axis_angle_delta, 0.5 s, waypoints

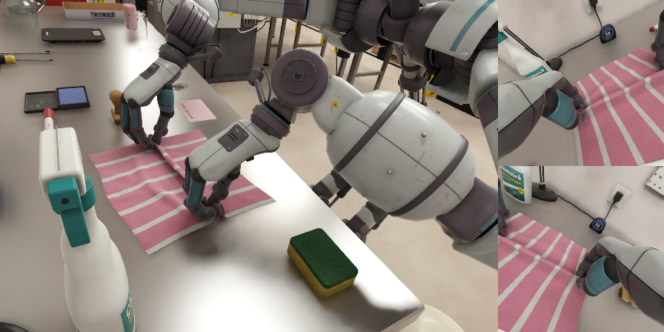R 753 -29 22, -1 10 -99, 99 17 0, 0, tips 22 52 151, 29 71 153, 6 70 153. L 711 204 22, 3 -10 -99, -99 -17 -1, 0, tips 22 -53 151, 30 -72 154, 6 -68 152. Camera 880 581 404, -43 -69 -58, -88 46 11

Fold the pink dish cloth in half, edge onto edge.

right position: 0.0 0.0 1.7; thumb: 0.0 0.2 -0.1; index: 0.0 -0.3 0.0; middle: 0.0 0.0 0.0
left position: 0.0 0.0 1.8; thumb: 0.1 -1.3 -0.5; index: -0.1 1.3 -0.5; middle: 0.0 0.2 -0.1
